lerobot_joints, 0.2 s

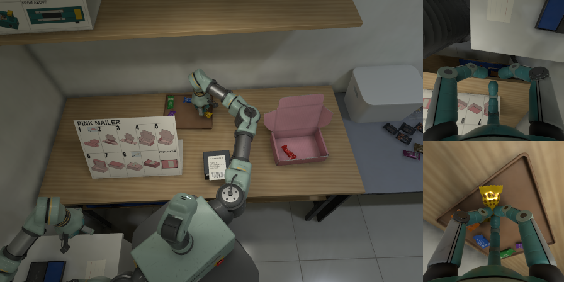R joints 83 57 -73 72 -140 124 77, 542 -468 34, 0 0 -100, 27 96 0, 4, tips 0 -10 145, 10 3 144, -6 7 143. L joints 106 57 -75 131 -114 133 120, 340 252 161, 0 0 -100, -1 100 0, 21, tips 0 18 132, 16 -10 133, -16 -9 133. Torso joints 242. Base. Camera -172 3 1192, 41 -29 -86, -64 -77 -4
{"right_j1.pos": 83.3, "right_j2.pos": 56.8, "right_j3.pos": -72.8, "right_j4.pos": 72.1, "right_j5.pos": -140.2, "right_j6.pos": 123.6, "right_j7.pos": 76.7, "right_grip.pos": 3, "right_thumb_x.pos": 0.0, "right_thumb_y.pos": -10.5, "right_thumb_z.pos": 145.1, "right_index_x.pos": 10.3, "right_index_y.pos": 3.2, "right_index_z.pos": 144.5, "right_middle_x.pos": -5.6, "right_middle_y.pos": 7.5, "right_middle_z.pos": 143.0, "left_j1.pos": 105.5, "left_j2.pos": 56.7, "left_j3.pos": -75.1, "left_j4.pos": 130.5, "left_j5.pos": -113.7, "left_j6.pos": 132.7, "left_j7.pos": 119.8, "left_grip.pos": 15, "left_thumb_x.pos": 0.0, "left_thumb_y.pos": 17.9, "left_thumb_z.pos": 132.0, "left_index_x.pos": 16.2, "left_index_y.pos": -9.5, "left_index_z.pos": 132.7, "left_middle_x.pos": -15.7, "left_middle_y.pos": -9.4, "left_middle_z.pos": 132.7, "t1.pos": 241.8, "forward.pos": 0.0, "left.pos": 0.0, "turn_left.pos": 0.0}

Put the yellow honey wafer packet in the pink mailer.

{"right_j1.pos": 90.5, "right_j2.pos": 61.1, "right_j3.pos": -75.5, "right_j4.pos": 78.1, "right_j5.pos": -140.8, "right_j6.pos": 131.5, "right_j7.pos": 74.8, "right_grip.pos": 0, "right_thumb_x.pos": 0.0, "right_thumb_y.pos": 1.8, "right_thumb_z.pos": 138.1, "right_index_x.pos": -5.4, "right_index_y.pos": -2.7, "right_index_z.pos": 135.0, "right_middle_x.pos": 4.4, "right_middle_y.pos": -2.6, "right_middle_z.pos": 135.5, "left_j1.pos": 105.5, "left_j2.pos": 56.8, "left_j3.pos": -75.0, "left_j4.pos": 130.6, "left_j5.pos": -113.7, "left_j6.pos": 132.7, "left_j7.pos": 119.9, "left_grip.pos": 14, "left_thumb_x.pos": 0.0, "left_thumb_y.pos": 17.4, "left_thumb_z.pos": 132.0, "left_index_x.pos": 16.3, "left_index_y.pos": -9.6, "left_index_z.pos": 132.8, "left_middle_x.pos": -16.3, "left_middle_y.pos": -9.2, "left_middle_z.pos": 132.4, "t1.pos": 241.9, "forward.pos": 0.0, "left.pos": 0.0, "turn_left.pos": 0.0}
